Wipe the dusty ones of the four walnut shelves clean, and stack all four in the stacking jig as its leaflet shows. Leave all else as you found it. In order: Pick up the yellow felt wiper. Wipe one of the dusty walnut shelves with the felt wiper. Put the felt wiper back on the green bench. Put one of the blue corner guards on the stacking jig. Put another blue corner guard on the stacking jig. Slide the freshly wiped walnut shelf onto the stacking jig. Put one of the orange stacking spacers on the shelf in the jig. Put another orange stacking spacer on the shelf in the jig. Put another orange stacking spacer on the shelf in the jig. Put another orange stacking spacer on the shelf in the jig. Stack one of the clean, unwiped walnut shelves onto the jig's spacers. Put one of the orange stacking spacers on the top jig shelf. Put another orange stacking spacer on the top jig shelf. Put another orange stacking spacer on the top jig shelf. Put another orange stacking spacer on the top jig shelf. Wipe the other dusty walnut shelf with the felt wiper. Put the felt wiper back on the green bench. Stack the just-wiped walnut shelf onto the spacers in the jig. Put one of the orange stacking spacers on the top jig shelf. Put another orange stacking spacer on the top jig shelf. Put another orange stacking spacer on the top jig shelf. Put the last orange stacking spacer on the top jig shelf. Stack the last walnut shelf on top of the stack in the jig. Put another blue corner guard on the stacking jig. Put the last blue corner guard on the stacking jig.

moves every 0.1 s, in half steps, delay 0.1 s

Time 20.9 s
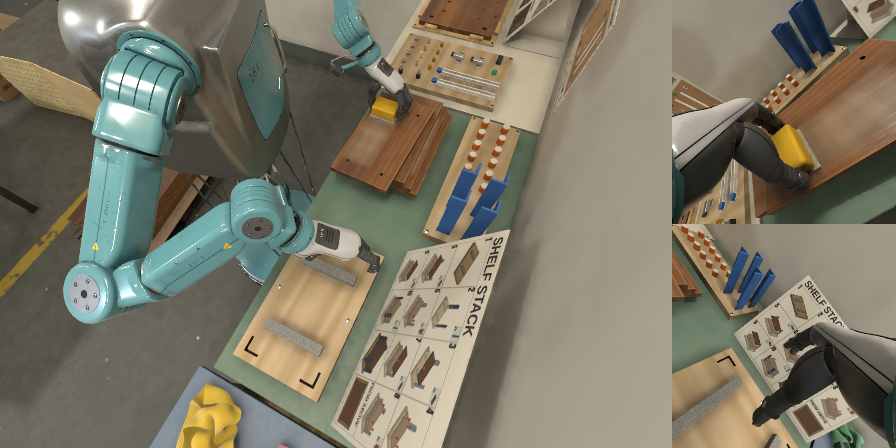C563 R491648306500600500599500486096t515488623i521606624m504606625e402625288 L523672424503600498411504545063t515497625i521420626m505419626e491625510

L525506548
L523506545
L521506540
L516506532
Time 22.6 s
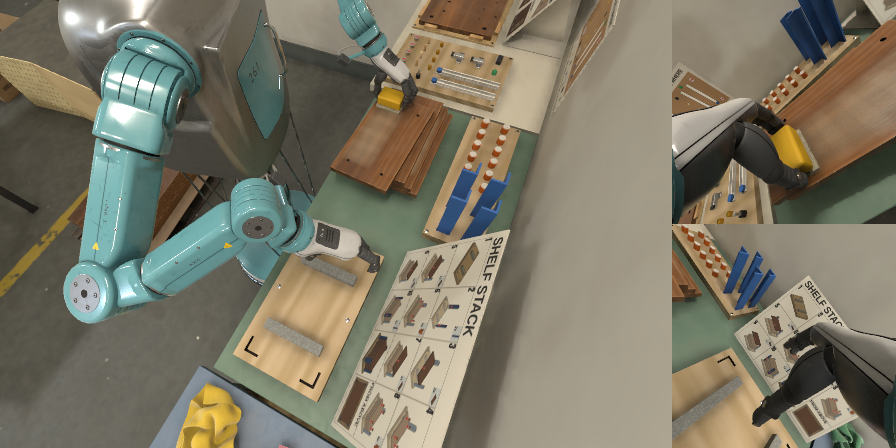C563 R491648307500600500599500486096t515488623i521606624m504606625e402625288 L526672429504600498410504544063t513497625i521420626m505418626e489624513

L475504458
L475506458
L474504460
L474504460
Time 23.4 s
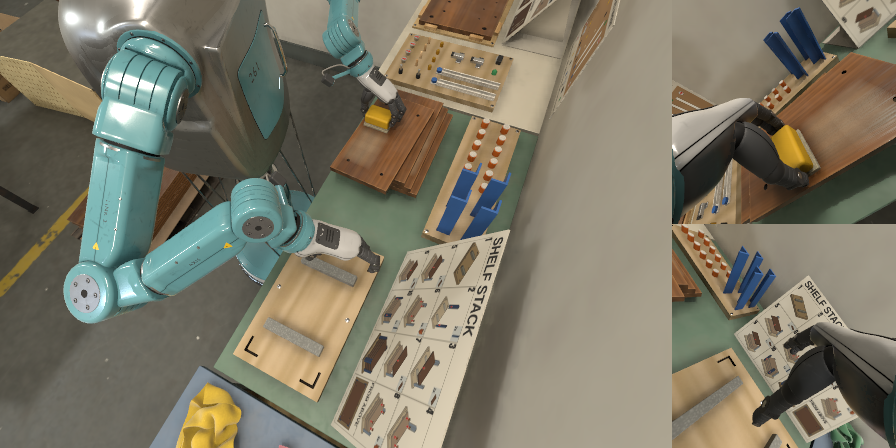C563 R491648307500600500599500486096t515488623i521606624m504606625e402625288 L517672413504600498410504544063t514497625i520420626m503419626e492633498

L475504458
L474504460
L474506460
L475504458
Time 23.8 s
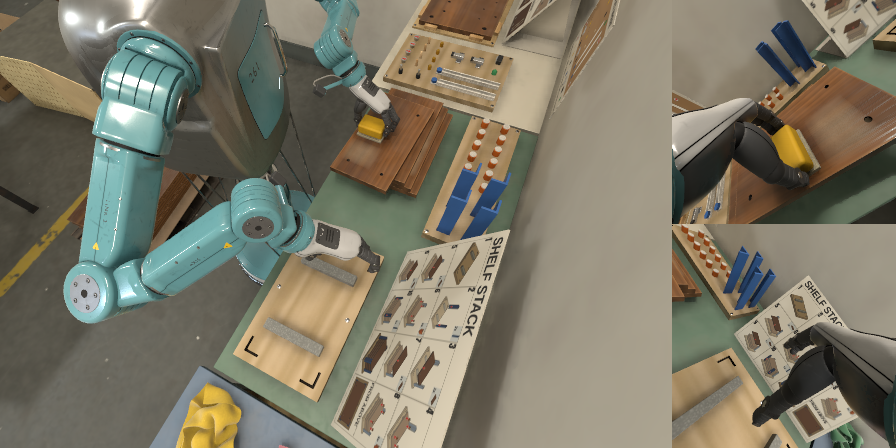C563 R491648307500600500599500486096t515488623i521606624m504606625e402625288 L512672405504600498410504544063t514497625i521420626m504419626e493637489

L475504458
L475504458
L475504458
L477504459
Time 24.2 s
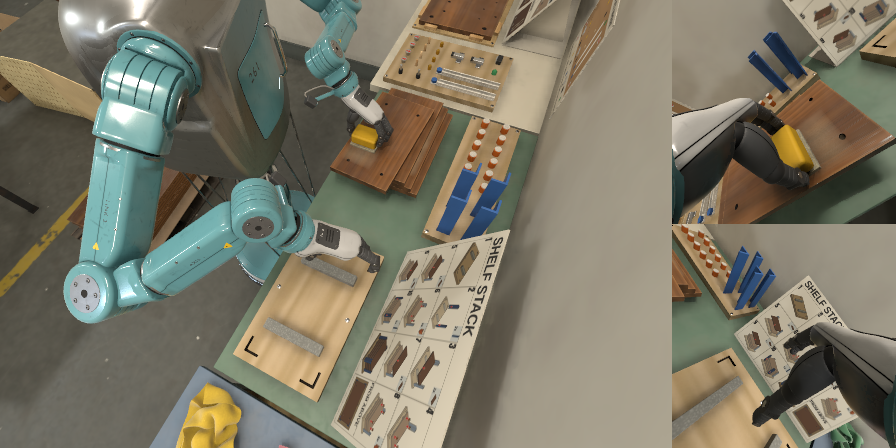C563 R491648307500600500599500486096t515488623i521606624m504606625e402625288 L507672397503600498410504544063t514497625i521420626m504419626e493640479

L474504460
L474504460
L476504461
L477504464
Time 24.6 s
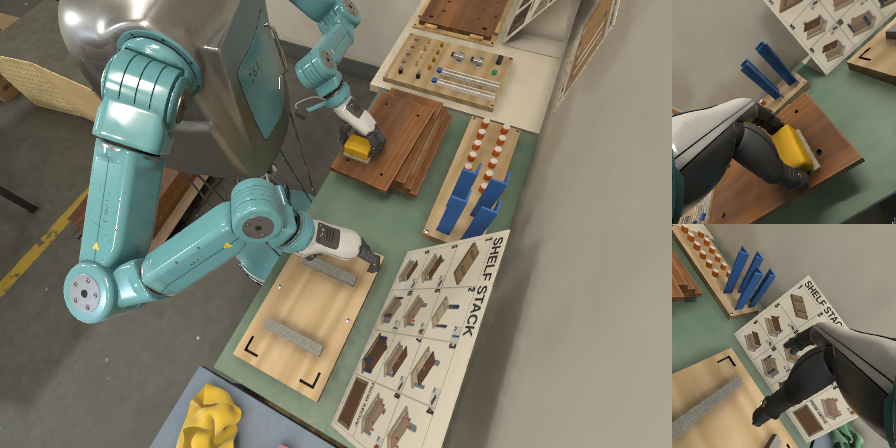C563 R491648307500600500599500486096t515488623i521606624m504606625e402625288 L503672389504600498410504544063t514497625i521420626m504419626e491642470

L480504467
L483504472
L488504481
L493504491
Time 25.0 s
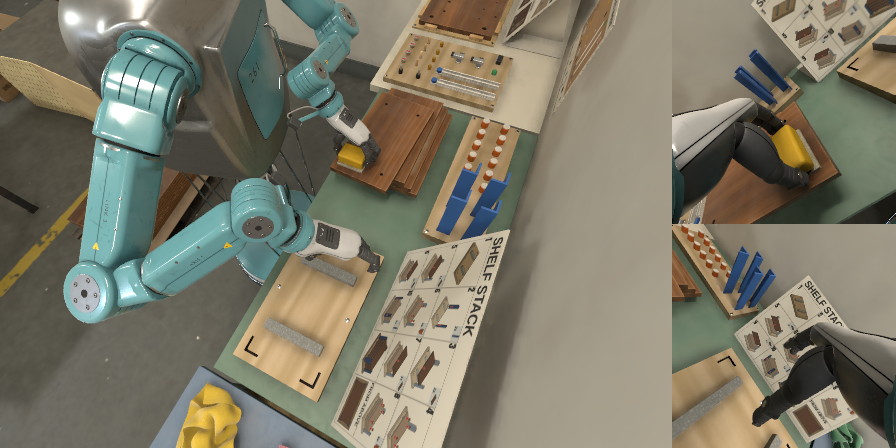C563 R491648307500600500599500486096t515488623i521606624m504606625e402625288 L499672383504600498410504544063t514497625i521420626m504419626e490643464

L495504496
hold
hold
L498504499
L503504508
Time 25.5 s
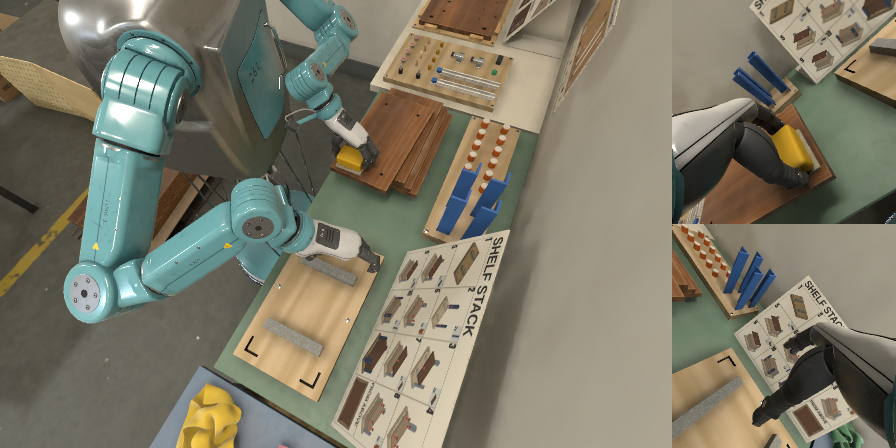C563 R491648307500600500599500486096t515488623i521606624m504606625e402625288 L499672382503600498410504544063t514497625i521420626m504419626e490643464

L507504520
L512504530
L517504539
L519504541
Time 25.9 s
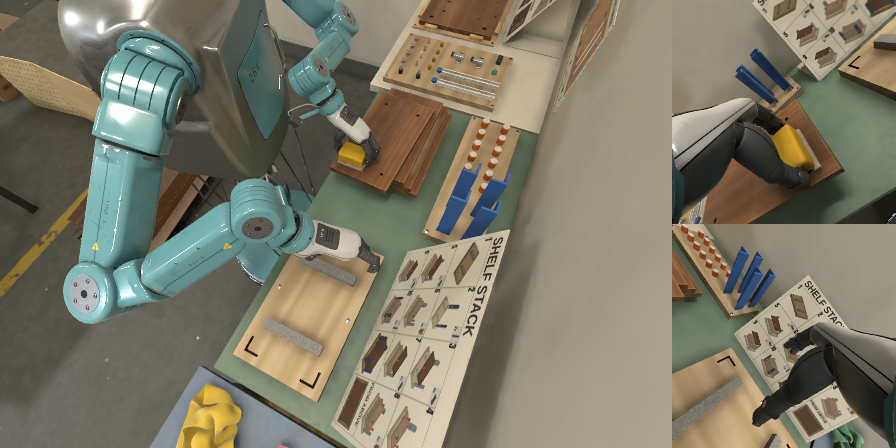C563 R491648306500600500599500486096t515488623i521606624m504606625e402625288 L501672387503600498411504545063t516497625i521420626m504419626e491643470

L518504543
L518504543
L520504542
L521504540
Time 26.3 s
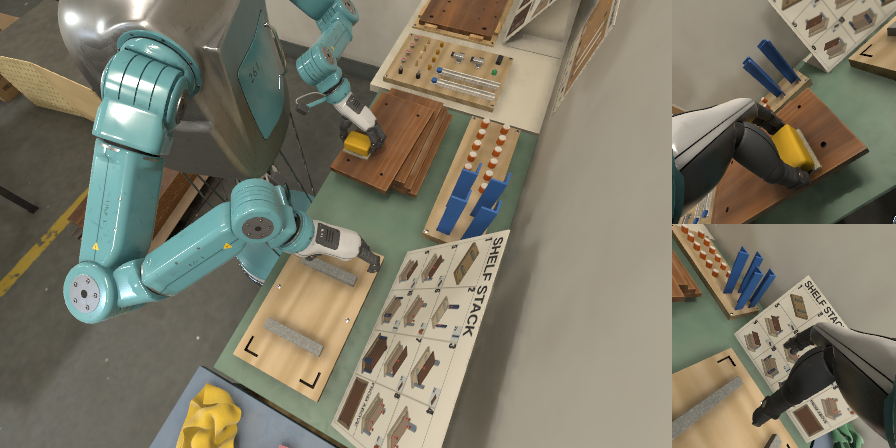C563 R491648306500600500599500486096t515488623i521606624m504606625e402625288 L505672396503600498411504545063t516497625i521420626m504419626e491641479

L521504540
L521504540
L523504541
L523504541
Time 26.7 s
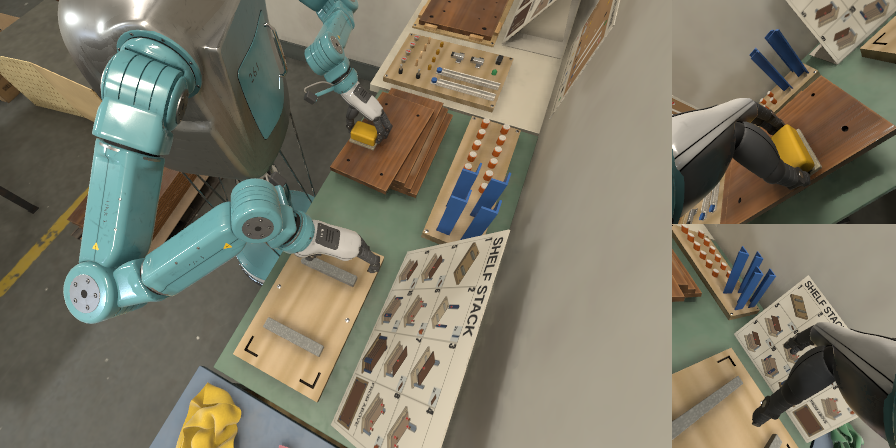C563 R491648306500600500599500486096t515488623i521606624m504606625e402625288 L509672404503600498411504545063t516497625i521420626m504419626e491639488

L523504541
L523504541
L522504538
L525504531
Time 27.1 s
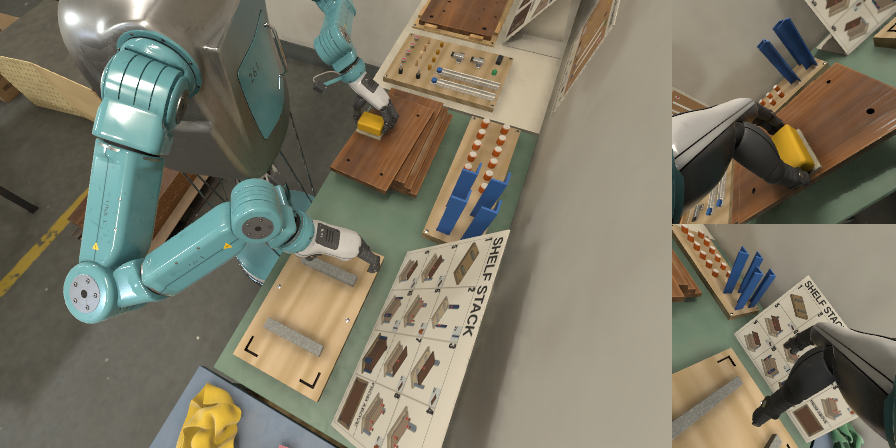C563 R491648306500600500599500486096t515488623i521606624m504606625e402625288 L513672411503600498411504545063t516497625i521420626m504419626e490637495

L528504521
L531504508
L531504492
L525504480
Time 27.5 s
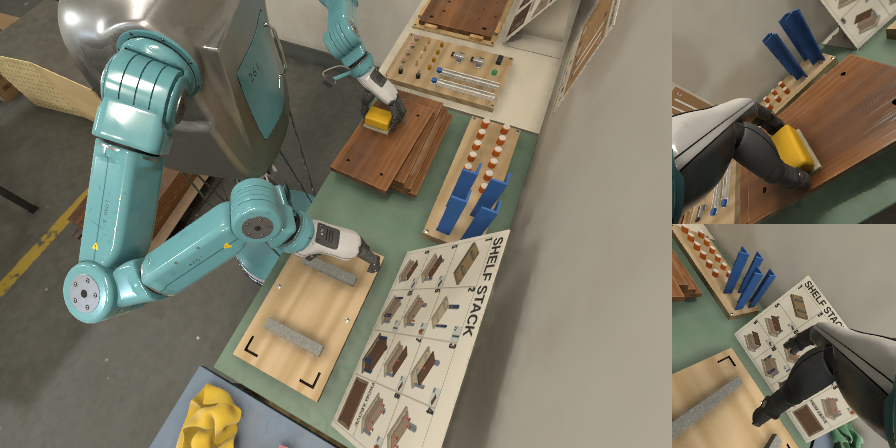C563 R491648307500600500599500486096t515488623i521606624m504606625e402625288 L520672413503600498411504545063t516497625i521420626m504419626e490635499

L513504471
L496502464
L484502462
L478504462
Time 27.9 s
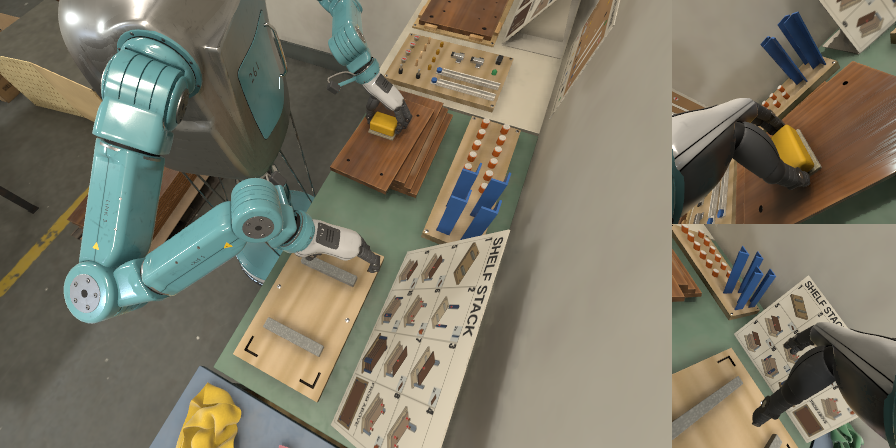C563 R491648307500600500599500486096t515488623i521606624m504606625e402625288 L520672407503600498410504544063t515497625i521420626m504419626e492636492

L476504461
L476504461
L477504459
L476504461
